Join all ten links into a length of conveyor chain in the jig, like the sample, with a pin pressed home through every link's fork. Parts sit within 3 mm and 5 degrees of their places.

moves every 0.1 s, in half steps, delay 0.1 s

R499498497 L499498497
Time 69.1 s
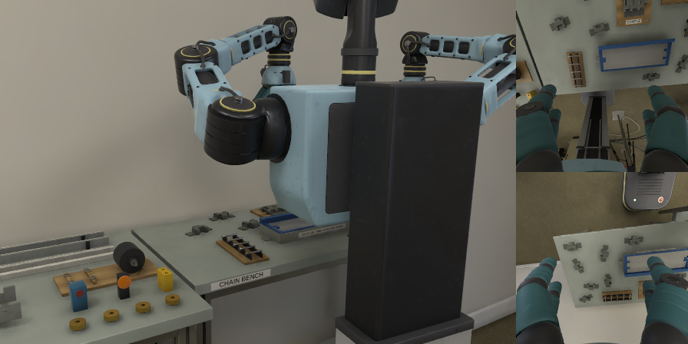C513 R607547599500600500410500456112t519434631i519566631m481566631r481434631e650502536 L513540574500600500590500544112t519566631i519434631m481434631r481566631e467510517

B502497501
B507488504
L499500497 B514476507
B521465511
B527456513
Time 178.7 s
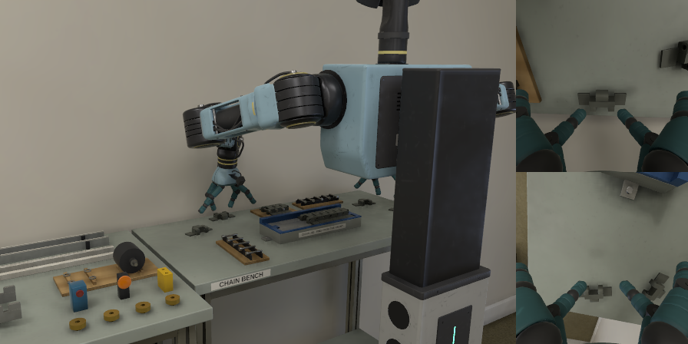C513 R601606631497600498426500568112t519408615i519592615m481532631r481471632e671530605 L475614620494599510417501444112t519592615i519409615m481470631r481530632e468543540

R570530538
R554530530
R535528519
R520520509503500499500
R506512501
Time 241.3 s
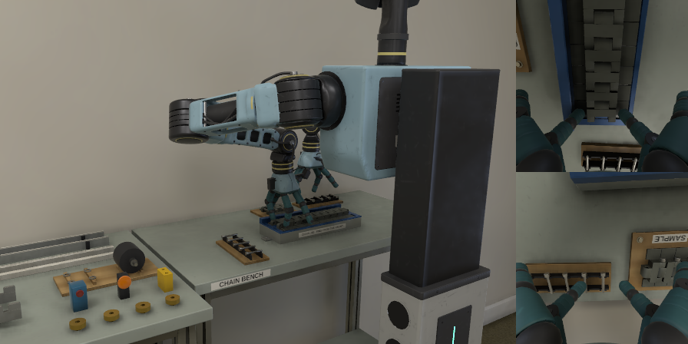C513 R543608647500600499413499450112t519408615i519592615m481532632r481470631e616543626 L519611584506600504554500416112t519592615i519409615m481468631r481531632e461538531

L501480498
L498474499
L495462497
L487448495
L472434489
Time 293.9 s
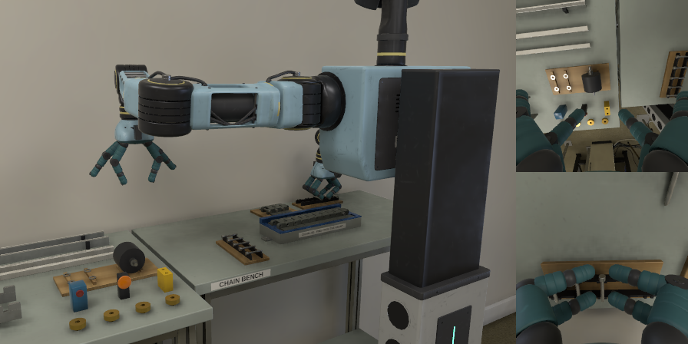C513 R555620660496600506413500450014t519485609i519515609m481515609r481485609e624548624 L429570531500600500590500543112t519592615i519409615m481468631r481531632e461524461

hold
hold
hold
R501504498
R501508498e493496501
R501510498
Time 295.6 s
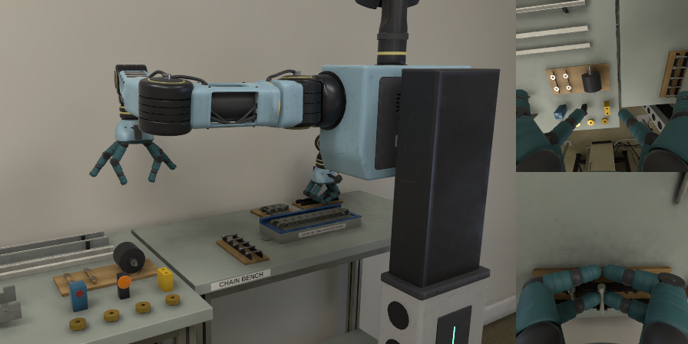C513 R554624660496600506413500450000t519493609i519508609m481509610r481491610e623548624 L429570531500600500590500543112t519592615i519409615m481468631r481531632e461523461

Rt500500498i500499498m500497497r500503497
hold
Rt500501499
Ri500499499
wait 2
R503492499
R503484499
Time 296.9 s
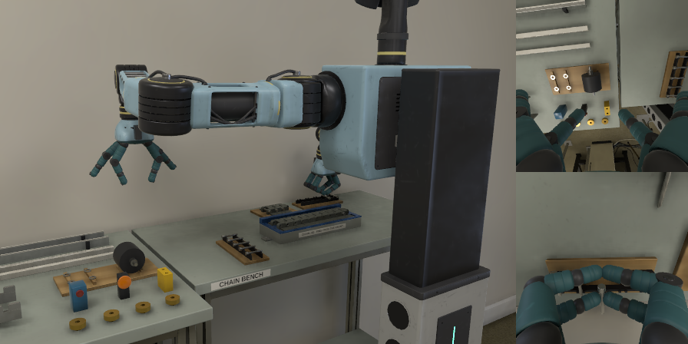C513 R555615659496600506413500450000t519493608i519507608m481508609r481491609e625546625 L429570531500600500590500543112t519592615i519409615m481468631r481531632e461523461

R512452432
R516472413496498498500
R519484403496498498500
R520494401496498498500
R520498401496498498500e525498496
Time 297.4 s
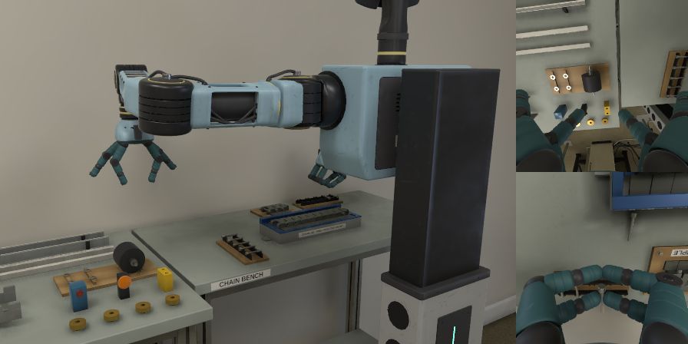C513 R557606644497600506414500449000t519493608i519507608m481508609r481491609e633543625 L429570531500600500590500543112t519592615i519409615m481468631r481531632e461523461

R519500399
R520502397496498498500
R520502397495498497500
R520506397
R520508397
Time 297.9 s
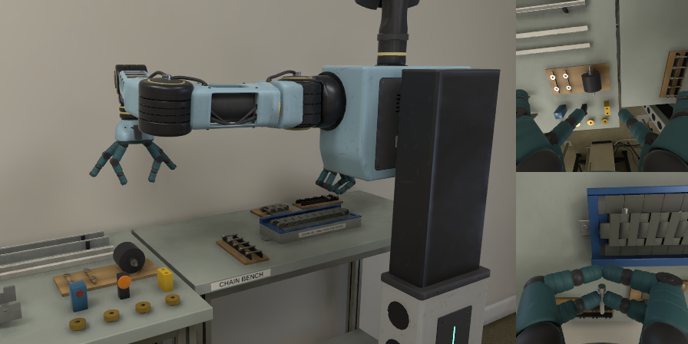C513 R561606623498600504414500448000t519493608i519507608m481508609r481491609e638543623 L429570531500600500590500543112t519592615i519409615m481468631r481531632e461524461

R519508399496498498500
R519510399
R517514402
R516522404
R513530414
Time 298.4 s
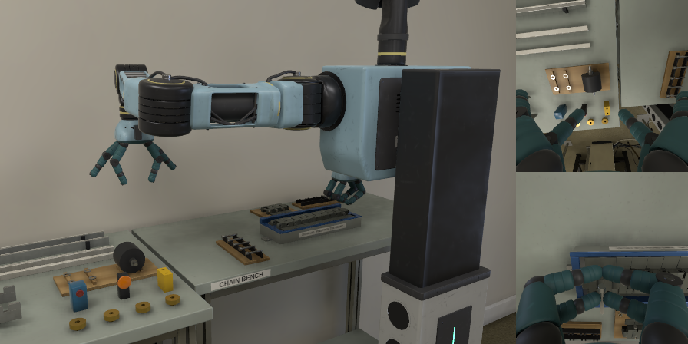C513 R564608603499600503415501447000t519493608i519507608m481508609r481491609e638547622 L429570531500600500590500543112t519592615i519409615m481468631r481531632e461523462

R508542436
R504548463
R500542487e491512495
R499530497
R499516502
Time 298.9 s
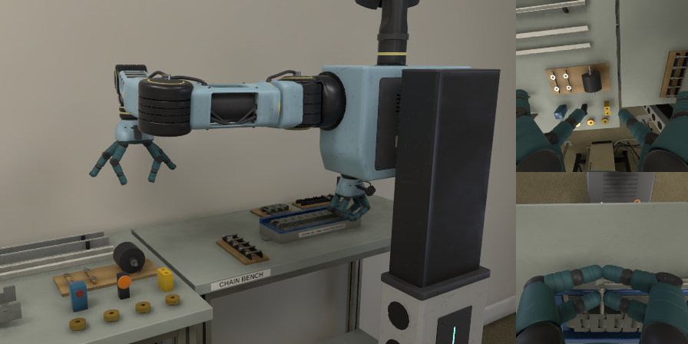C513 R565617591499600503415501447000t519493608i519507608m481508609r481491609e635553620 L429570531500600500590500543112t519592615i519409615m481468631r481531632e461523462

R502506501
hold
hold
hold
R502500501498500499500
R501498503496500500500
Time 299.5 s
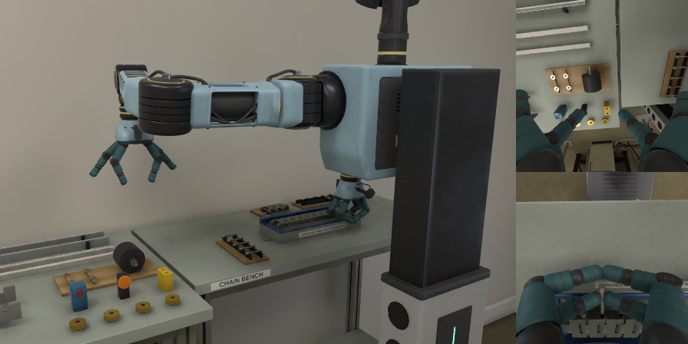C513 R565619591499600502415500447000t519493608i519507608m481508609r481491609e635553620 L429570531500600500590500543112t519592615i519409615m481468631r481531632e461523462

R500498504492500498500
R500498504
R499500506
R499500506
R498500508
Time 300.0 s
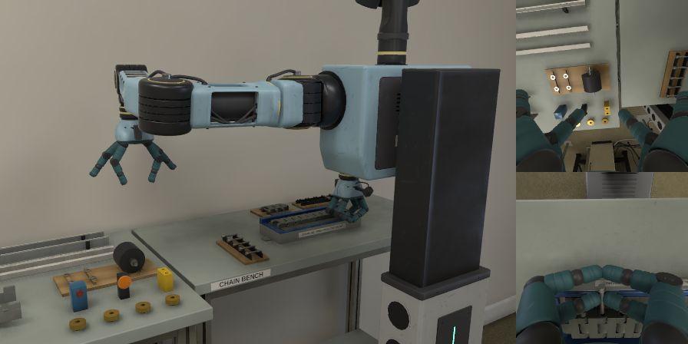C513 R564619592500600499415499447000t519493608i519507608m481508609r481491609e635553620 L429570531500600500590500543112t519592615i519409615m481468631r481531632e461523462

R499500506
R499500506
R497498505
R496498507
R496500507
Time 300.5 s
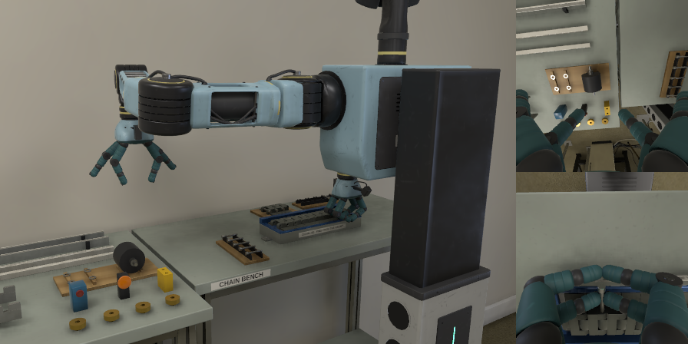C513 R563619594500600499415499447000t519493608i519507608m481508609r481491609e635552621 L429570531500600500590500543112t519592615i519409615m481468631r481531632e461523462

R498500508
hold
hold
hold
R505500496
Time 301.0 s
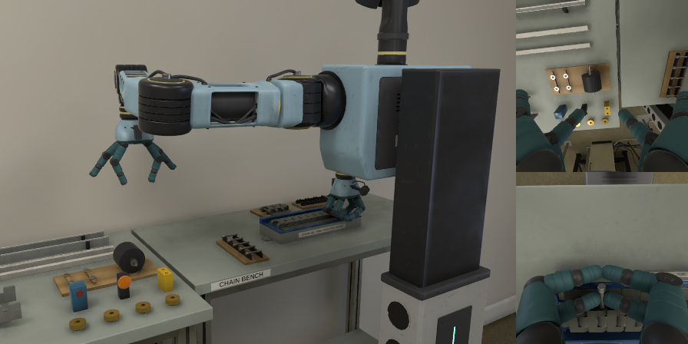C513 R563619595500600499415499447000t519493608i519507608m481508609r481491609e634552621 L429570531500600500590500543112t519592615i519409615m481468631r481531632e461523462

R507500492t500498500i500501500m500500499r500501499
R513498484t500495501i500505501m500504500r500497500
R516498479t500492501i500507501m500506500r500494500
R518498476502500501500i500507500m500506500r500494500
R516498475i500505500
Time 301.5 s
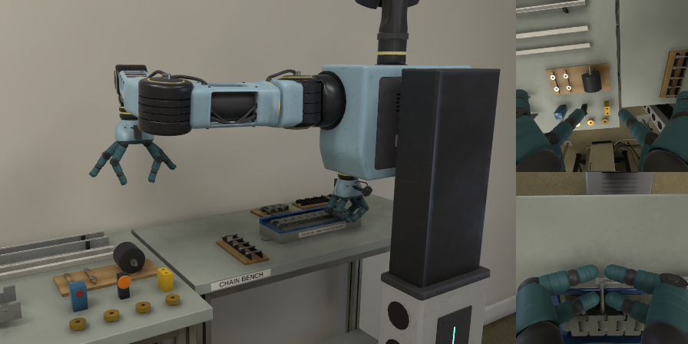C513 R564618592500600499415499447008t519488609i519512609m481512609r481488609e635553620 L429570531500600500590500543112t519592615i519409615m481468631r481531632e461523462

R514498478i500502500m500502500
R511500483
R508500490
R506500494
hold
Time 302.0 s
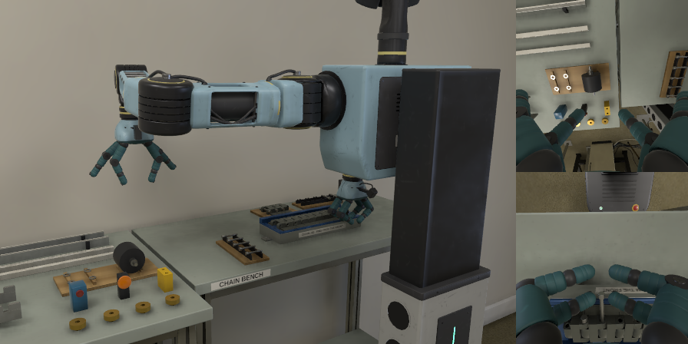C513 R566618589500600500415500447014t519485609i519515609m481515609r481485609e636553620 L429570531500600500590500543112t519592615i519409615m481468631r481531632e461523462

hold
hold
R502500501502500501500
R502504501505500503500
R503506504511500506500
R503508504516500509500
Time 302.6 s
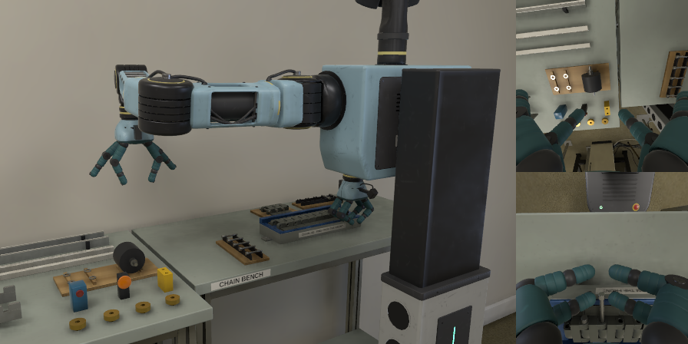C513 R567619589499600501415500447014t519485609i519515609m481515609r481485609e636553620 L429570531500600500590500543112t519592615i519409615m481468631r481531632e461523462

R500508504518500510500
R500510504517498511500
R500508504515500510500
hold
R502502501505500503500
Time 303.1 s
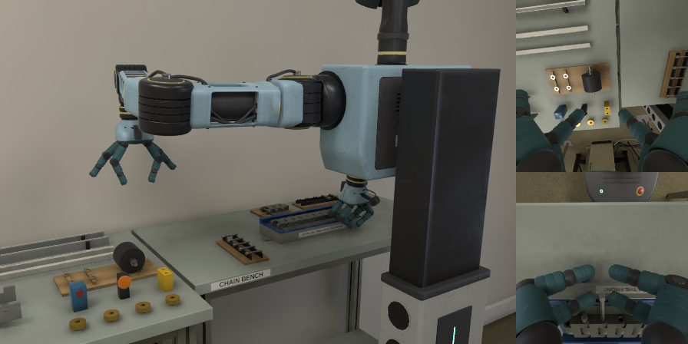C513 R566620590493599512415500447014t519485609i519515609m481515609r481485609e637555619 L429570530500600500590500543112t519592615i519409615m481468631r481531632e461523462

hold
hold
hold
Rt500505500i500495500m500495500r500505500
hold
R501500498t500505500i500495500m500495500
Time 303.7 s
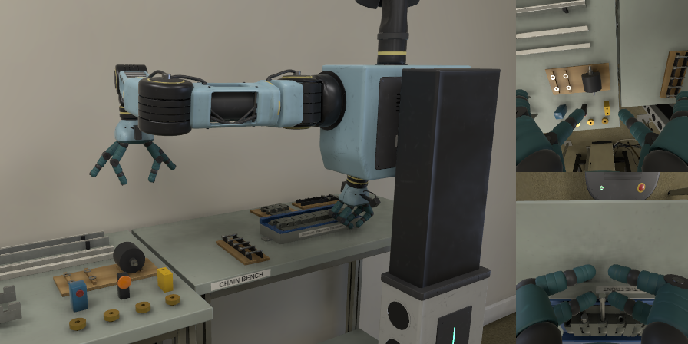C513 R566621590491599514415500447010t519487609i519513609m481513609r481486609e637555619 L429570531500600500590500543112t519592615i519409615m481468631r481531632e461523462

Rt500505499i500495500m500495500r500505500
Rt500505500i500495500m500501500r500499500
Rt500505500i500495500m500501500r500499500
Rt500500499i500500499m500498499r500502499
Rt500500498i500498497m500495497r500505497
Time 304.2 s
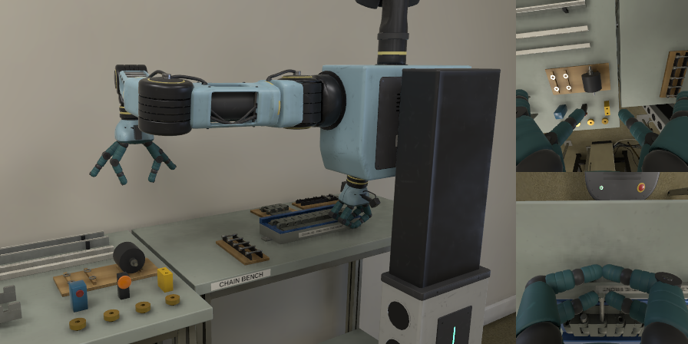C513 R566621590491599514415500447000t519494610i519507610m481512609r481488609e637555619 L429570531500600500590500543112t519592615i519409615m481468631r481531632e461523462

Rt500501498i500497497m500494497r500506497
Ri500497498
Rt500501499
hold
hold
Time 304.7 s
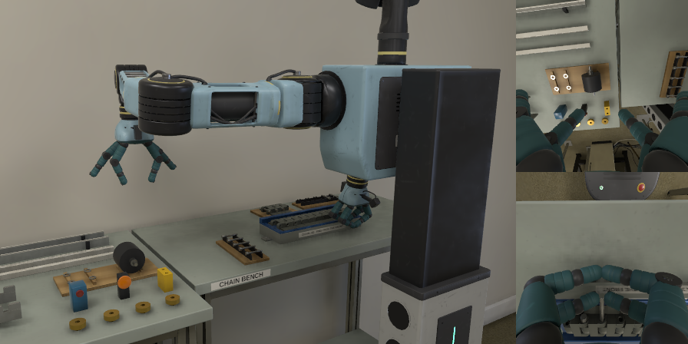C513 R566621590491599514415500447000t519493608i519506608m481510609r481489609e637555619 L429570531500600500590500543112t519592615i519409615m481468631r481531632e461523462

R503498499498500499500
R503496499493500496500
R503492499486500492500
R503490499484500491500
R503490499482500490500
R503488499482500490500
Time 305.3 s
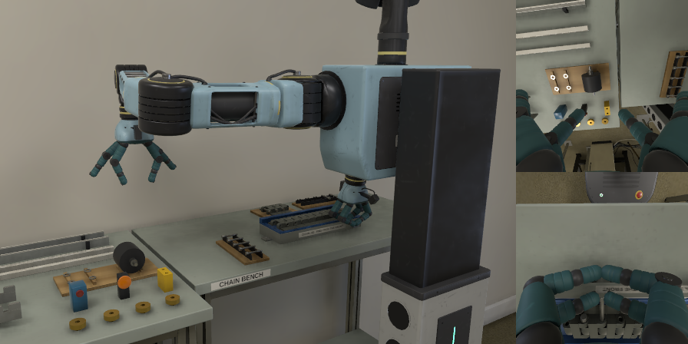C513 R566620590495600508415500447000t519493608i519506608m481510609r481489609e636554619 L429570531500600500590500543112t519592615i519409615m481468631r481531632e461523462

R503490499486500492500
R502494501
R499498502496500498500
R498500504
R497500505
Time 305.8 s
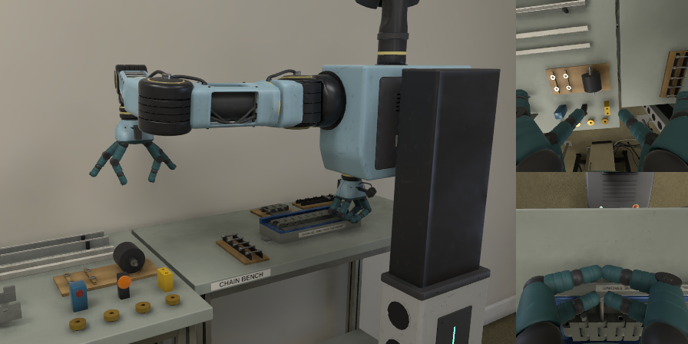C513 R566618590500600499415500447000t519493608i519506608m481510609r481489609e636553620 L429570531500600500590500543112t519592615i519409615m481468631r481531632e461523462

R499500506
R499500506
R499500506
R498498508
R496498507
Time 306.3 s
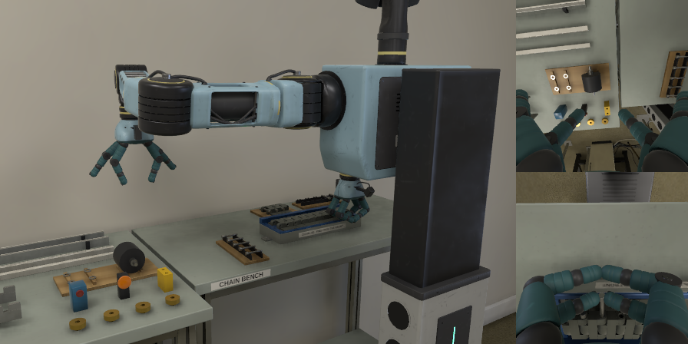C513 R565618591500600499415500447000t519493608i519506608m481510609r481489609e635553620 L429570531500600500590500543112t519592615i519409615m481468631r481531632e461523462

R496498507
R496500507
R498500508
R497500510
R497500510
